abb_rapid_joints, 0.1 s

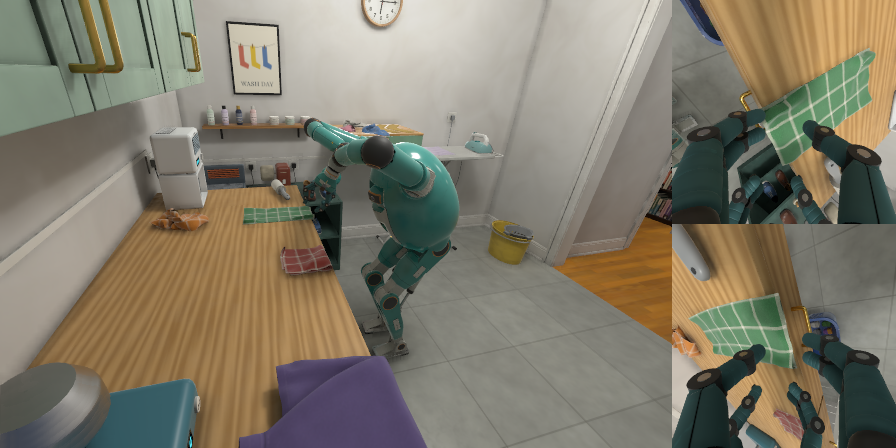R joints 132 50 -81 136 75 -87 -50, 415 -17 939, 52 9 -85, -84 25 -49, 40, tips 0 -29 146, 12 28 147, -12 28 147. L joints 143 66 -98 134 -101 65 78, 459 66 946, 47 -16 -87, 78 -38 49, 41, tips 0 30 146, 12 -28 146, -12 -28 146. Torso joints 375. Base. Camera 673 1208 1433, -24 -86 -44, -97 25 3
T_ROB_R: MoveAbsJ [131.9,50.1,-81.1,135.9,74.9,-86.7,-49.8], vmax, fine, tool0;
T_ROB_R: g_MoveTo 40.5;
T_ROB_R: Set_thumb [0.0,-29.4,145.5];
T_ROB_R: Set_index [11.5,28.0,146.9];
T_ROB_R: Set_middle [-11.5,28.4,146.7];
T_ROB_L: MoveAbsJ [142.6,65.9,-98.1,133.7,-100.7,65.0,77.7], vmax, fine, tool0;
T_ROB_L: g_MoveTo 40.9;
T_ROB_L: Set_thumb [0.0,29.6,145.6];
T_ROB_L: Set_index [11.5,-28.3,146.3];
T_ROB_L: Set_middle [-11.5,-28.4,146.2];
Set_torso [375.5];
Set_base [0.0,0.0,0.0];

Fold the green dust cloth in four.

T_ROB_R: MoveAbsJ [130.6,52.5,-82.7,138.3,70.5,-85.3,-54.8], vmax, fine, tool0;
T_ROB_R: g_MoveTo 40.8;
T_ROB_R: Set_thumb [0.0,-29.7,145.6];
T_ROB_R: Set_index [11.5,27.5,146.5];
T_ROB_R: Set_middle [-11.5,28.4,146.4];
T_ROB_L: MoveAbsJ [141.2,63.4,-97.9,136.5,-107.2,66.2,88.7], vmax, fine, tool0;
T_ROB_L: g_MoveTo 41.5;
T_ROB_L: Set_thumb [0.0,29.9,145.6];
T_ROB_L: Set_index [11.5,-28.3,146.7];
T_ROB_L: Set_middle [-11.5,-29.1,146.3];
